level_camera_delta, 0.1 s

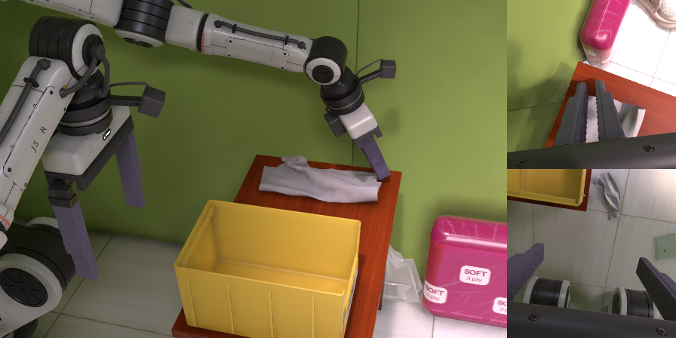R -213 554 634, 0 100 0, -28 0 -96, 128. L 191 727 974, 40 91 9, 22 0 -98, 12. Camera 1107, -3 59 81, 100 6 0

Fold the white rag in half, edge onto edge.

R500500500 L495493498496516500497
